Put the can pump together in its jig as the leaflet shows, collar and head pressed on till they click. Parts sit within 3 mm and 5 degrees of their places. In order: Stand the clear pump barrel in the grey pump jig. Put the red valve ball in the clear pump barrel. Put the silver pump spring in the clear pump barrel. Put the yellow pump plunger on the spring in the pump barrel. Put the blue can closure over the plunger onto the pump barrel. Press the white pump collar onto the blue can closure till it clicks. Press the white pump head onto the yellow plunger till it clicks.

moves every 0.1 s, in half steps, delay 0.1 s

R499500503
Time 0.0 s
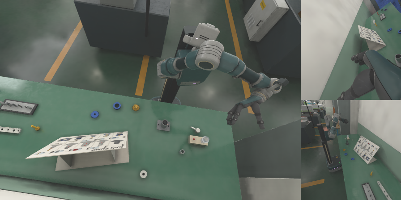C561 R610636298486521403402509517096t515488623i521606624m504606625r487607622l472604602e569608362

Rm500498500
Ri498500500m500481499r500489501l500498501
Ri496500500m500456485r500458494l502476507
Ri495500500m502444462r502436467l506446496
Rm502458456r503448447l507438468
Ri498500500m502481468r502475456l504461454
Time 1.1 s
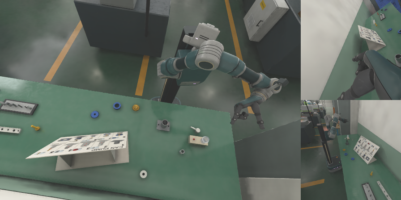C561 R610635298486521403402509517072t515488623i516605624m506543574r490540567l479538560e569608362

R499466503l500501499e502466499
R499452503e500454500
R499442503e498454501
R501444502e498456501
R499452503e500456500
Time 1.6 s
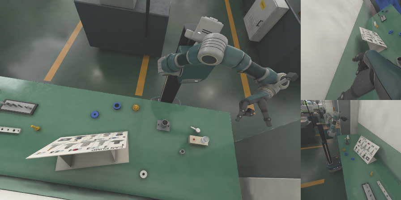C561 R610623298486521403402509517072t515488623i516605624m506543574r490540566l479539560e568598363

R499458503e502456499
R499456503e502456499
R501456504e501456497
R501454504e501456497
R499460503e501456497
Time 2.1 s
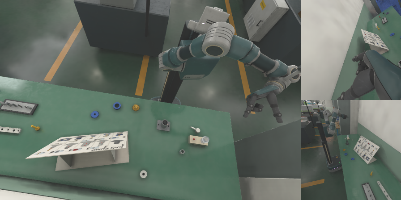C561 R611613298486521403402509517072t515488623i516605624m506543574r490540566l479539560e569586363

R499472503e500462496
R499488503
hold
hold
hold
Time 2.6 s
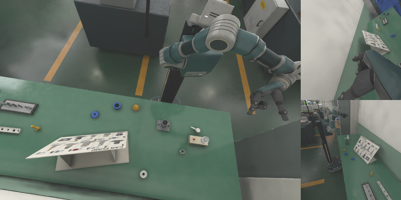C561 R610610298486521403402509517072t515488623i516605624m506543574r490540566l479539560e569582362

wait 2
B497498503
B490493510
B479486520
B469479531
B460473539
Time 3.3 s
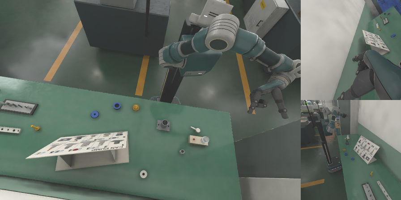C561 R612610305490521403401509512072t515488623i516605624m506543574r490540566l479539560e566581369

B453467547
B448462552
B444459557
B442458559
B442458560
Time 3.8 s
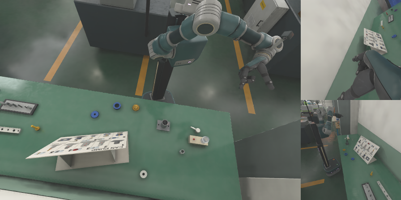C561 R609609334506521402400509496072t515488623i516605624m506543574r490540566l479539560e553581391

B443458559
B446460556
B450464550
B457469544
B464475536
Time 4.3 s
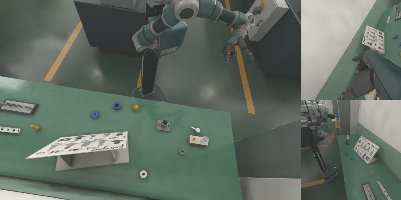C561 R601609366524521405403509477072t515488623i516605624m506543574r490540566l479539560e536582410

B473482528
B482489518
B492495508
hold
hold
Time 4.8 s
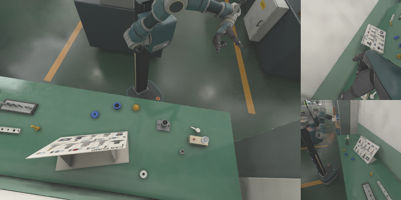C561 R597609378531521407405509470072t515488623i516605624m506543574r490540566l479539560e530582416

hold
hold
hold
hold
hold
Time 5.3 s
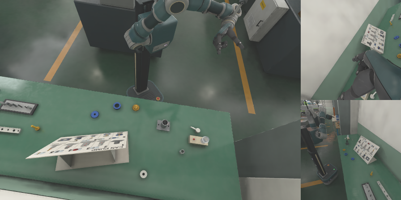C561 R597609377531521407405509470072t515488623i516605624m506543574r490540566l479539560e531582416

hold
R499500503
R501504504504498499500
R508512503509496496500
R514524503517492494500
R521534505522488489500
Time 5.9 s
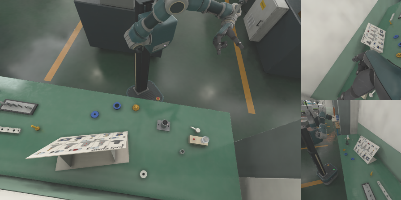C561 R598611378533525409406511469072t515488623i516605624m506543574r490540566l479539560e531582414

R529542508529486487500
R535550512538484481500
R540556519545482478500
R545558528552480473500
R549556537559482471500e499534430
